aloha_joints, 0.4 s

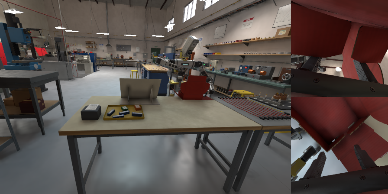R joints 101 43 -113 124 78 -69 20, 382 -137 141, 18 4 -98, 88 -45 14, 68. L joints 17 39 -39 82 143 -56 72, 427 95 83, 19 -98 1, 98 19 0, 72. Torso joints 442. Base. Camera 1845 -714 485, -94 9 -32, 8 100 5
[0.289, 0.681, -0.679, 1.433, 2.494, -0.985, 1.250, 0.65, 1.769, 0.752, -1.976, 2.168, 1.360, -1.201, 0.345, 0.62, 0.442, 0.000, 0.000, 0.000]

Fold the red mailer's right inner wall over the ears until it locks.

[0.290, 0.685, -0.681, 1.435, 2.492, -0.984, 1.256, 0.66, 1.813, 1.049, -2.011, 2.252, 1.159, -1.174, 0.701, 0.62, 0.437, 0.000, 0.000, 0.000]
